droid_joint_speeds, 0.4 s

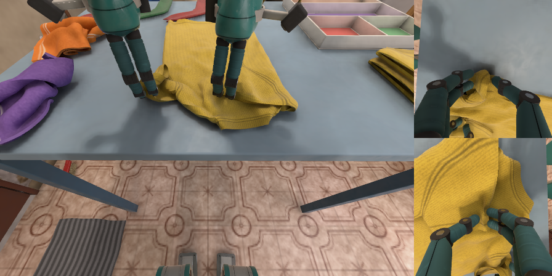R joints 105 33 -112 92 -72 54 88, 423 -41 21, -9 3 -100, -95 31 9, 12, tips 0 -14 143, 12 14 145, -12 15 145. L joints 110 44 -119 104 -78 48 91, 423 116 35, 0 0 -100, 95 31 0, 31, tips 0 24 145, 12 -24 147, -12 -24 147. Torso joints 484. Base. Head 0 56. Camera 179 0 207, 56 0 -83, 0 -100 0

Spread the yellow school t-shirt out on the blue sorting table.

[-0.01, 0.00, 0.01, -0.05, 0.02, 0.02, -0.04, 0.98, 0.000, 0.009, 0.001, 0.000, -0.005, 0.001, 0.000, -0.011, 0.001, 0.00, 0.00, 0.00, 0.00, 0.00, 0.00, 0.00, 0.86, 0.000, -0.011, 0.000, 0.000, 0.010, 0.000, 0.000, 0.024, 0.000, 0.000, 0.000, 0.000, 0.000, 0.00, 0.00]
